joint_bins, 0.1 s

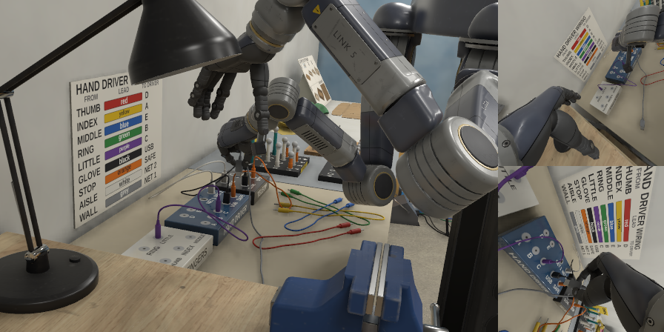R joints -58 27 36 106 -69 -103 0, 419 -205 162, -25 -56 -79, 92 -39 -1, 4, tips 16 33 125, 16 59 126, 7 45 64, -10 42 57, -22 42 52. L joints 47 78 -49 99 86 -93 -9, 481 169 338, 5 1 -100, -59 81 -2, 96, tips 15 12 123, 21 -106 124, 4 -106 125, -13 -107 122, -28 -104 102. Torso joints 599. Base. Camera 588 975 500, -16 -95 -28, -99 14 6

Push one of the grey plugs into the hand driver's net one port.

142 134 128 109 121 141 128 0 128 129 127 128 127 127 128 128 128 128 128 128 128 128 128 128 128 128 128 128 128 128 255 128 128 128 128 128 128 128 128 128 128 128 128 128 128 128 128 128 128 128
